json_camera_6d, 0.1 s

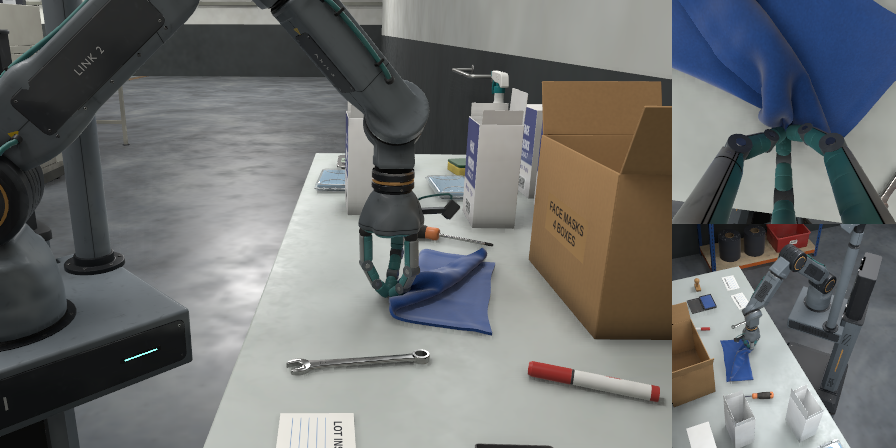R 79 93 897, 0 95 31, -33 29 -90, 0, tips 0 -6 146, 9 6 147, -5 2 148. Camera 380, 0 -95 -30
{"arm": {"position": [0.079, 0.093, 0.897], "rotation": [0.944, 0.104, -0.313, -0.330, 0.289, -0.899], "gripper": 0.000, "thumb": [0.000, -0.006, 0.146], "index": [0.009, 0.006, 0.147], "middle": [-0.005, 0.002, 0.148]}}

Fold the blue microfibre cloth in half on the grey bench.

{"arm": {"position": [0.091, 0.074, 0.893], "rotation": [0.919, 0.124, -0.375, -0.395, 0.280, -0.875], "gripper": 0.026, "thumb": [0.000, 0.016, 0.132], "index": [-0.017, -0.011, 0.126], "middle": [0.024, -0.014, 0.123]}}
